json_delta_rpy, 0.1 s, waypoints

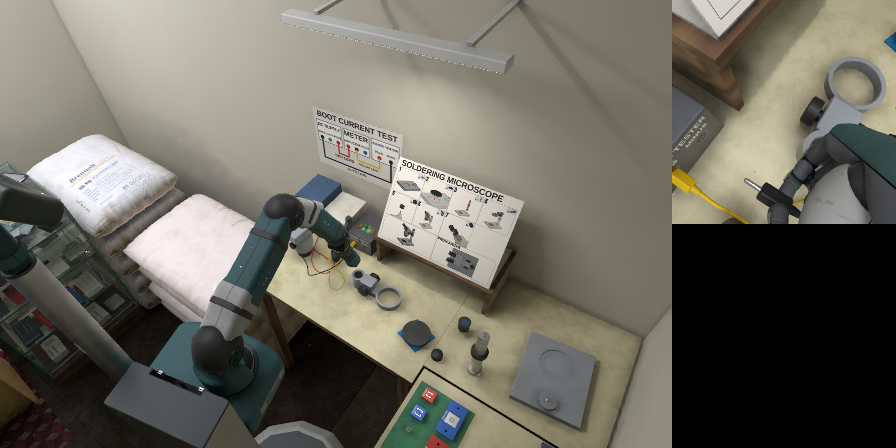R 666 -32 911, 42 54 -73, -16 -75 -64, 0, tips 19 34 106, 19 54 108, 6 45 62. Base. Camera -246 -500 2156, 61 33 -72, 38 -92 -9

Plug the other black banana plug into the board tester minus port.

{"arm": {"position": {"x": 30.1, "y": -8.2, "z": -19.4}, "rotation": {"roll": 0.7, "pitch": 2.4, "yaw": -2.9}, "thumb": {"thumb_x": 3.0, "thumb_y": 19.2, "thumb_z": -11.2}, "index": {"index_x": 4.1, "index_y": -19.3, "index_z": -13.5}, "middle": {"middle_x": 0.0, "middle_y": 0.1, "middle_z": 0.8}}, "base": {"forward": -0.1, "left": 0.0, "turn_left": 0.0}}
